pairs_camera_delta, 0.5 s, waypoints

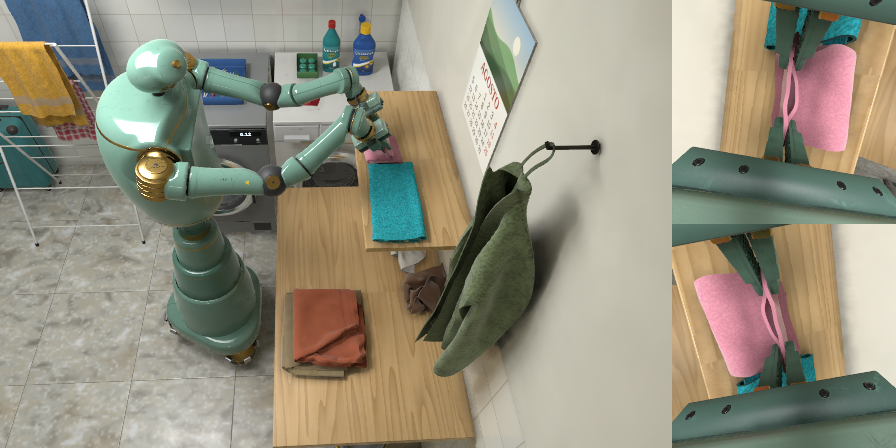R 160 -247 1628, 54 25 80, 80 -43 -41, 7. L 149 -314 1682, 57 65 50, -81 35 47, 5. Base. Camera 2450, 3 -60 -80

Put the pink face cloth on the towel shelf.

R: position x=+5 y=+5 z=+8 rotation rx=-0.2 ry=-1.8 rz=+1.4 grip=+1 | L: position x=+5 y=+4 z=+7 rotation rx=-0.1 ry=-2.1 rz=+1.3 grip=-2 | base forward=+0 left=+0 turn_left=+0.0
